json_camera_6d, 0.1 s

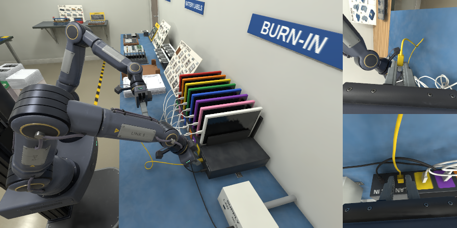R 103 189 654, 55 55 63, -24 -62 75, 23. L -103 16 640, 27 91 -31, -17 36 92, 11. Base. Camera 607, 1 -77 -64
{"right": {"position": [0.103, 0.189, 0.654], "rotation": [-0.803, 0.558, 0.208, -0.238, -0.621, 0.747], "gripper": 0.023}, "left": {"position": [-0.103, 0.016, 0.640], "rotation": [-0.947, 0.198, -0.254, -0.170, 0.363, 0.916], "gripper": 0.011}, "base": [0.000, 0.000, 0.000]}

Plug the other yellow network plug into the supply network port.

{"right": {"position": [0.088, 0.178, 0.630], "rotation": [-0.805, 0.556, 0.208, -0.238, -0.623, 0.745], "gripper": 0.023}, "left": {"position": [-0.103, 0.016, 0.640], "rotation": [-0.947, 0.198, -0.254, -0.170, 0.363, 0.916], "gripper": 0.008}, "base": [0.000, 0.000, 0.000]}
